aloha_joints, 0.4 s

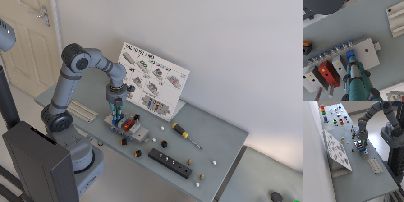R joints -70 88 18 120 -13 49 131, 403 58 930, 0 0 -100, -32 95 0, 8. Torso joints 735. Base. Camera -434 -607 2087, 63 35 -69, 55 -83 7
[-1.229, 1.534, 0.311, 2.095, -0.221, 0.856, 2.282, 0.06, 0.735, 0.000, 0.000, 0.000]

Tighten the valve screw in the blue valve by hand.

[-1.258, 1.567, 0.322, 2.069, -0.225, 0.875, 2.796, 0.18, 0.734, 0.000, 0.000, 0.000]
